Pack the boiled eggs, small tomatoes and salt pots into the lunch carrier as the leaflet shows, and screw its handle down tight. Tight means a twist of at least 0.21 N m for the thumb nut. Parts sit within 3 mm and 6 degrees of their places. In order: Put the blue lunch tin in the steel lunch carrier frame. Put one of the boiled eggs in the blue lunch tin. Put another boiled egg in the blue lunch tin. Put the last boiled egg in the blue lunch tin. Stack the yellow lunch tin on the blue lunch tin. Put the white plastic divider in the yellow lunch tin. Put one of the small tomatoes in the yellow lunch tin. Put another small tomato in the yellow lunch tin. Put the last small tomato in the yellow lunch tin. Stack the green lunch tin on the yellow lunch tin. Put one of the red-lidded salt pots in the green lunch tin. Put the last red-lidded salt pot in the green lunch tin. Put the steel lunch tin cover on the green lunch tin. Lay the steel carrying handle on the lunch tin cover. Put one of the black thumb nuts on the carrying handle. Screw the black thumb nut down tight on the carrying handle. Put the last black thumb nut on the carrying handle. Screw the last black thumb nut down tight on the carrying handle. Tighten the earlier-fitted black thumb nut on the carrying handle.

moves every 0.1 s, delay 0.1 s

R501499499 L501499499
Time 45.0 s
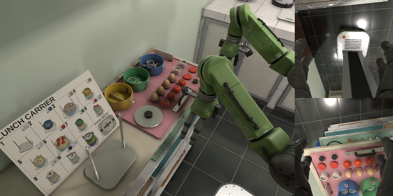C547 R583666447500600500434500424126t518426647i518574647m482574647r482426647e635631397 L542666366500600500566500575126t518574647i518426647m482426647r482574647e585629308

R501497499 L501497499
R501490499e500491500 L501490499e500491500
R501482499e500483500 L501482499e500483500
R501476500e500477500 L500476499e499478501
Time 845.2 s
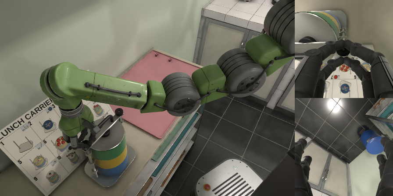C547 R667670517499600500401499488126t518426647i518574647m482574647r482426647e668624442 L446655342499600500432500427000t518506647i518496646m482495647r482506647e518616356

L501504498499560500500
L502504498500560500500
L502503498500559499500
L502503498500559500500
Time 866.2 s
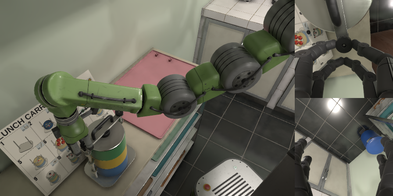C547 R667670517499600500401499488126t518426647i518574647m482574647r482426647e669624442 L442659339500600500564500423021t520518646i518481646m482496645r482505645e516616354

L501498501500513501500i501533482
Li501533482
Li502533482
Li502533482
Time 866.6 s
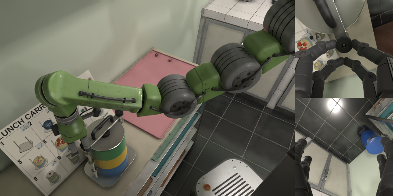C547 R667670517499600500401499488126t518426647i518574647m482574647r482426647e669624442 L442659340499600500552500415021t520518646i518481646m482496645r482505645e516616354

Li502533482
Li502533482
Li502534482
L502497499i502534482
Li502533482
Li503533482
Li503533482
Li503534482
Lt498482493i503526489m500524486r500476486
Lt498486495i503521492m500519490r500481490
Lt498489496i504517494m500515492r500485492
Lt498491497i504514495m500512494r500488494
Lt499493498i504512496m500510495r500490495
Lt499494498i504511496m500509496r500491496
Lt499495498i504510496m500508496r500492496
Lt500497499i502505498m500504498r500496498
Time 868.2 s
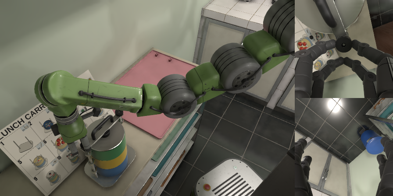C547 R667670517499600500401499488126t518426647i518574647m482574647r482426647e669624442 L442659340499600500552500415023t519519647i518480646m482494646r482506646e516616354

Lt500499500i500501500m500501500r500499500
Lt500501500i500499500m500499500r500501500
Lt500502500i500499500m500499500r500501500
L502499500t500502500i500499500m500498500r500502500
Lt500503500i500498500m500497500r500503500
Lt500508500i500492500m500487500r500513500
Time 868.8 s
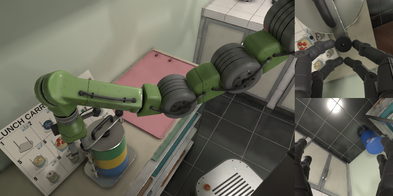C547 R667670517499600500401499488126t518426647i518574647m482574647r482426647e669624442 L442658340499600500552500414028t519522647i518477647m482492646r482508646e516616354

Lt500506500i500492500m500483500r500517500
Lt500503500i500495500m500485500
Lt500499500i500500499
Li500503500
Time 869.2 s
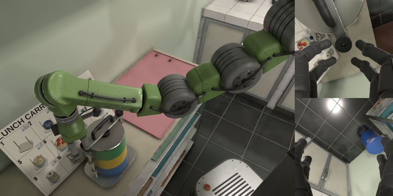C547 R667670517499600500401499488126t518426647i518574647m482574647r482426647e669624442 L442658340499600500552500414042t519528647i518470647m482477646r482524646e516616354

Li500504500
hold
hold
L502494499
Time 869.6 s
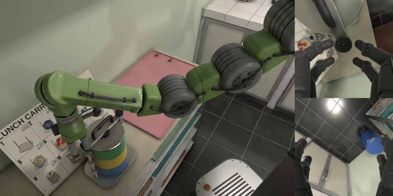C547 R667670517499600500401499488126t518426647i518574647m482574647r482426647e669624442 L442658340499600500552500414037t519526647i518474647m482474646r482526646e516616354

L502489499
L502486499
L502485500
L503479502
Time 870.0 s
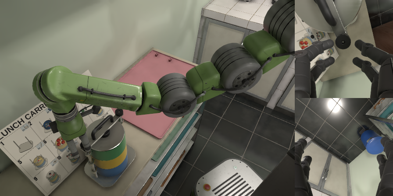C547 R667670517499600500401499488126t518426647i518574647m482574647r482426647e669624442 L442655339499600500552500414036t519526647i518474647m482474646r482526646e516615354

L504474505500501500500
L506477507500506500500
L507484509500511499500
L508490509500515499500
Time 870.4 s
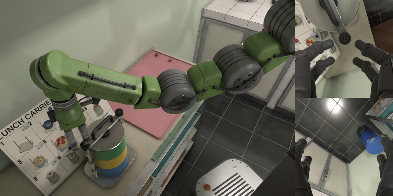C547 R667670517499600500401499488126t518426647i518574647m482574647r482426647e668624442 L444646342498600500547500412036t519526647i518474647m482474646r482526646e515612355

L508493509500517499500
L508496509500519500500
L509497509500519500500
L510498510500518500500
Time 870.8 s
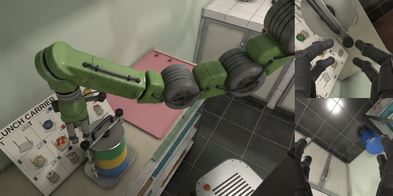C547 R667670517499600500401499488126t518426647i518574647m482574647r482426647e669624442 L446644346499600500524500403036t519526647i518474647m482474646r482526646e517610357

L510498511500518499500
L510498512500519499500
L510498512500519500500
L510499512500518500500
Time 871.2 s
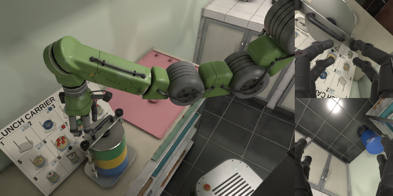C547 R667670517499600500401499488126t518426647i518574647m482574647r482426647e669624442 L450643350499600500497500400036t519526647i518474647m482474646r482526646e521609359

L510499511500518500500
L510499511500519500500
L510499512500519499500
L510500513500518499500
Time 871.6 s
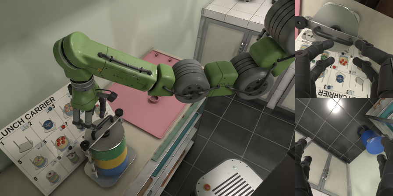C547 R667670517499600500401499488126t518426647i518574647m482574647r482426647e668624442 L453643355499600500470499405036t519526647i518474647m482474646r482526646e525609362

L510500513500518500500
L510499513500518500500
L510498513500518500500
L510499512500519500500
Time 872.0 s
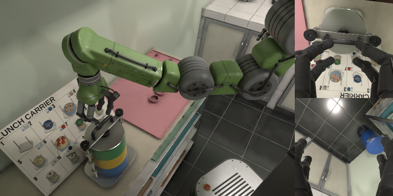C547 R667670517499600500401499488126t518426647i518574647m482574647r482426647e668624442 L457643361499600500446499416036t519526647i518474647m482474646r482526646e529609365

L510500512500519500500
L510499512500518499500
L509499512500518499500
L509499512500519500500
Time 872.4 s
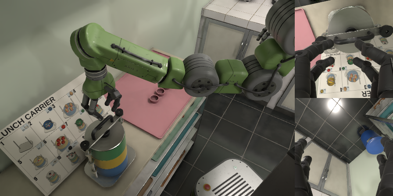C547 R667670517499600500401499488126t518426647i518574647m482574647r482426647e668624442 L461643366499600500426499433036t519526647i518474647m482474646r482526646e533608367

L509500512500519500500
L510499512500518500500
L510498512500518500500
L510499512500518500500
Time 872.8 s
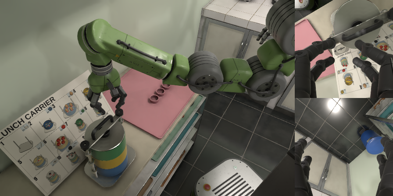C547 R667670517499600500401499488126t518426647i518574647m482574647r482426647e668624442 L464643371499600500411499455036t519526647i518474647m482474646r482526646e536607369

L509500511500519499500
L508501510500519499500
L507501509500518500500
L508503509500518500500
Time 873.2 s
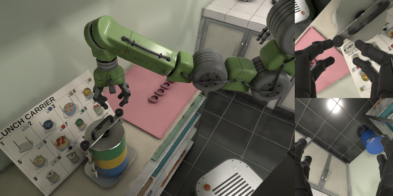C547 R667670517499600500401499488126t518426647i518574647m482574647r482426647e668624442 L467644376500600500402499481036t519526647i518474647m482474646r482526646e539607371

L508506508500518500500
L507511508500514500500
L507517508500509500500
L505520506
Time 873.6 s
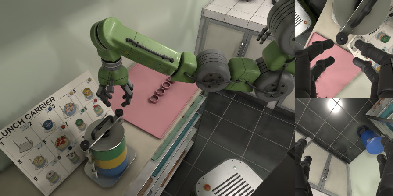C547 R667670517499600500401499488126t518426647i518574647m482574647r482426647e668624442 L470647380499600500400499503036t519526647i518474647m482474646r482526646e542608373

L503518503
L501511500
L501504500
hold
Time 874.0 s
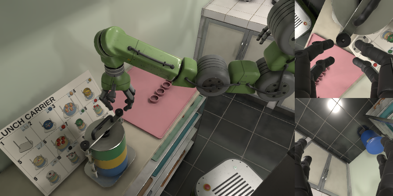C547 R667670517499600500401499488126t518426647i518574647m482574647r482426647e668624442 L470654381500600499400500505036t519526647i518474647m482474646r482526646e544613373

hold
L501499499
hold
hold
L500500499
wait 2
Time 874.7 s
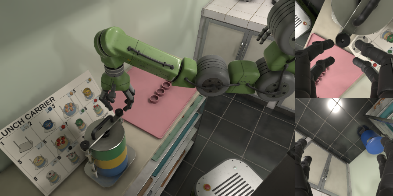C547 R667670517499600500401499488126t518426647i518574647m482574647r482426647e669624442 L470654381499600499400499505036t519526647i518474647m482474646r482526646e544613373

hold
L503505499501501500500
L505510499
L504512499501500499500
L502510499
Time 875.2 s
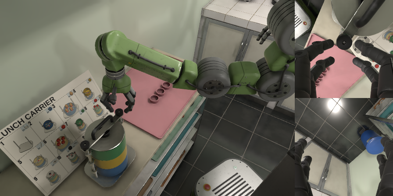C547 R667670517499600500401499488126t518426647i518574647m482574647r482426647e669624442 L471657381500600500400500506036t519526647i518474647m482474646r482526646e544615373

L501506499
L501502500
hold
hold
L501499499t500497500i500503500m500502500r500498500
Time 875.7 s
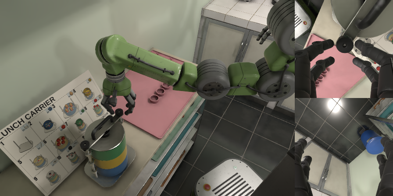C547 R667670517499600500401499488126t518426647i518574647m482574647r482426647e668624442 L471659381500600501400500505036t519526647i518474647m482474646r482526646e545617373

L501498498t500494500i500505500m500505500r500496500
Li500505500
Lt500494500i500505500m500505500r500496500
Lt500500499i500505500m500505500r500496500
Li500505500m500505500r500496500
